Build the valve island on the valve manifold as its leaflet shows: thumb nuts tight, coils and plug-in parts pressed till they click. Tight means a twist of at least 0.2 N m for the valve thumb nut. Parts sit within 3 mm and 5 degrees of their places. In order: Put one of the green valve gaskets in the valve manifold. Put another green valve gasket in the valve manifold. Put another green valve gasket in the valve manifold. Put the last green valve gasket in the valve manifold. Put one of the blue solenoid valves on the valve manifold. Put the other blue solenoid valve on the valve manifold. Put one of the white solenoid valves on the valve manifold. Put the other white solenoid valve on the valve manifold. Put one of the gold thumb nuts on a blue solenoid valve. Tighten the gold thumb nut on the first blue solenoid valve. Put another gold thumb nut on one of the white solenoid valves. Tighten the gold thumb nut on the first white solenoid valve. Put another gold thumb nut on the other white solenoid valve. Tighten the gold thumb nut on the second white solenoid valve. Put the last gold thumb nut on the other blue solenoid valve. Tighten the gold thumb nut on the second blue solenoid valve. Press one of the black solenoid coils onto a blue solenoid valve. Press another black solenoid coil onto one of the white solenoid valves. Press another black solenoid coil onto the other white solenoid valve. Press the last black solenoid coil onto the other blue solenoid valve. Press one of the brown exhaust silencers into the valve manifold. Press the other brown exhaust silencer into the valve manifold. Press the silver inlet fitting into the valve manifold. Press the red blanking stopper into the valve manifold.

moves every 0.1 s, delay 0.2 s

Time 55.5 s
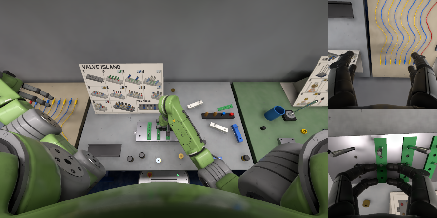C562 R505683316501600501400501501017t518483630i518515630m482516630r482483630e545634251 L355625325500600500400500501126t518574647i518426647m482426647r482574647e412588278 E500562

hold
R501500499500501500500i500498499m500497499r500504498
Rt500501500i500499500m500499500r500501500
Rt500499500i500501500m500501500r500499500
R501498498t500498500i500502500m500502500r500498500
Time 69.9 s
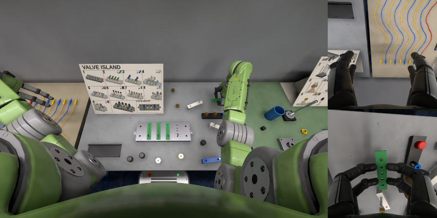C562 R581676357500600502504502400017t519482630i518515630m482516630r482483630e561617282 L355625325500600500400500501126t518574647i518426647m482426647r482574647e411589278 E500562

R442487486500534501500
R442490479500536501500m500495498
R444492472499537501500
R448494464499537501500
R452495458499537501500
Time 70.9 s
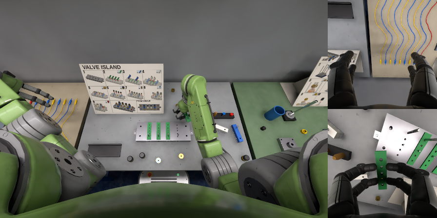C562 R526667326502600502405502469017t519482630i518515630m482515630r482483630e546626256 L355626325500600500400500501126t518574647i518426647m482426647r482574647e412589278 E500562

R487504470499515501500e507500480
R493505482499508501500e505501489
R498505492499504501500
R500504497
R500503499
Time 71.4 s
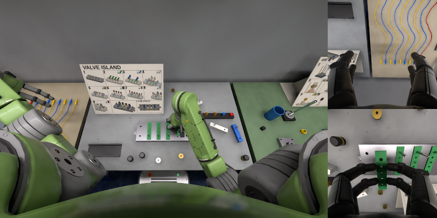C562 R518669311501600501400501498017t519482630i518515630m482515630r482483630e549627244 L355626325500600500400500501126t518574647i518426647m482426647r482574647e411589278 E500562

hold
R501500498
hold
R501500499
hold
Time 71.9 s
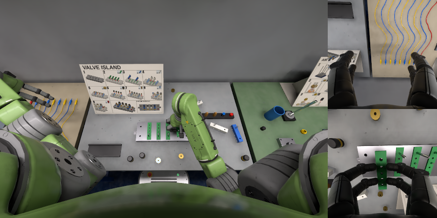C562 R518670310501600501400501499017t519482630i518515630m482515630r482483630e550627243 L355626325500600500400500501126t518574647i518426647m482426647r482574647e412589278 E500562

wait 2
R501500499500501500500
R501500500500502500500
R501501501500502500500
R501502500
R501503499
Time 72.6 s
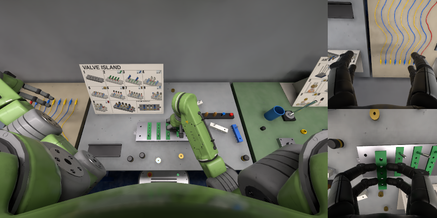C562 R518670310501600501400501501017t519482630i518515630m482515630r482483630e550628243 L355626325500600500400500501126t518574647i518426647m482426647r482574647e411589278 E500562

R500504499501500500500
R500505499
R501505499
R502506499
R501506499
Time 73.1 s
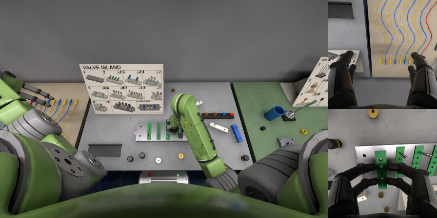C562 R518672310501600501400501501017t519482630i518515630m482515630r482483630e550629243 L355626325500600500400500501126t518574647i518426647m482426647r482574647e411589278 E500562

R501505499r500506497
R501505499
R501505499
R501505499
R501505499
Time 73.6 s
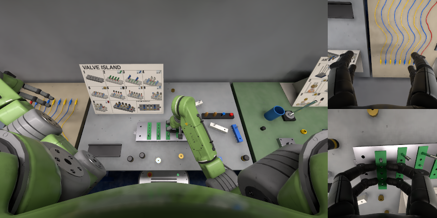C562 R518676310501600501400501501017t519482630i518515630m482515630r482483630e550630243 L355626325500600500400500501126t518574647i518426647m482426647r482574647e412589278 E500562

R501505499
R501505499
R501505500
R501505500
R500505499
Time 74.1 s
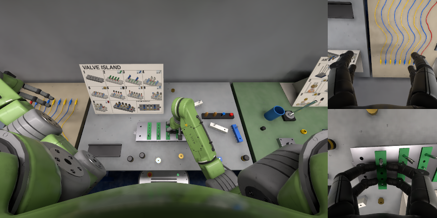C562 R518679310501600501400501501017t519482630i518515630m482515630r482483630e550632242 L355626325500600500400500501126t518574647i518426647m482426647r482574647e411589278 E500562

R500505499
R501505499
R502506499
R501506500
R501505499
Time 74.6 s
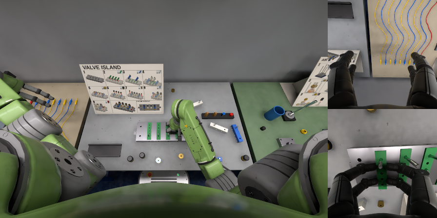C562 R518682310501600501400501501017t519482630i518515630m482515630r482483630e550633242 L355626325500600500400500501126t518574647i518426647m482426647r482574647e412589278 E500562

R501505499
R501505500
R501500499
hold
hold
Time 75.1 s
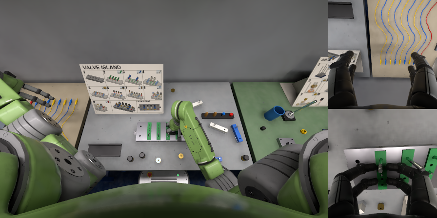C562 R518684311501600501400501501017t519482630i518515630m482515630r482483630e550634242 L355626325500600500400500501126t518574647i518426647m482426647r482574647e411589279 E500562

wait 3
Ri500497498
Rt500501500i500499499m500498499r500503499
Rt500499500i500501500m500501500r500499500
R501499500
R501493500t500498500i500502500m500502500r500498500
R501485499t500497500i500505500m500505500r500496500
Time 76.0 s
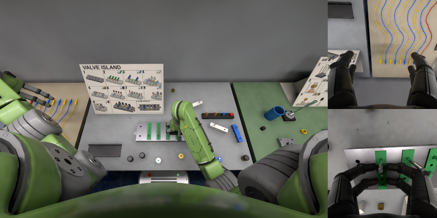C562 R518684310501600501400501501017t519482630i518515630m482515630r482483630e550634241 L355626325500600500400500501126t518574647i518426647m482426647r482574647e412589278 E500562

R501472498499500500500t500494500i500509500m500508500r500493500
R501461499499501500500
R503458498500505500500
R506461497500509500500
R510471497499513500500
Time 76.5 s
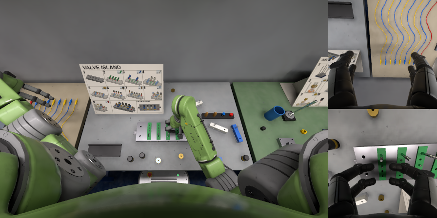C562 R518673310501600501400501502031t519476630i518523630m482523630r482476630e550629243 L355626325500600500400500501126t518574647i518426647m482426647r482574647e411589278 E500562

R512481497499517500500
R511490498500515500500
R507496498500510500500m500501500
R504499498
hold
